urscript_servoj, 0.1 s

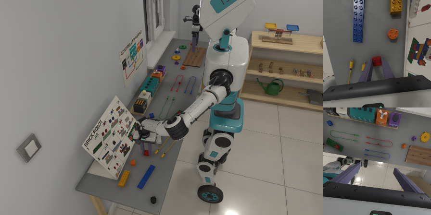R joints 94 96 -65 127 -72 113 -145, 270 -410 1096, 0 0 -100, 0 -100 0, 128. L joints 72 62 -106 94 77 -59 -49, 419 368 749, 0 0 -100, 100 7 0, 31. Torso joints 400. Base. Camera 66 1166 1897, 22 -71 -67, -96 -27 -3
servoj([1.6432, 1.6796, -1.1393, 2.2242, -1.2527, 1.9676, -2.5340]) # right
rq_move(0) # right
servoj([1.2530, 1.0743, -1.8578, 1.6355, 1.3523, -1.0216, -0.8510]) # left
rq_move(194) # left
set_torso([0.400])
set_base([0.000, 0.000, 0.0000])

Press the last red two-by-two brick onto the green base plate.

servoj([1.6433, 1.6811, -1.1393, 2.2247, -1.2525, 1.9673, -2.5350]) # right
servoj([1.2803, 1.0963, -1.8455, 1.6787, 1.3550, -1.0604, -0.8432]) # left
rq_move(214) # left
set_base([0.000, 0.000, -0.0001])
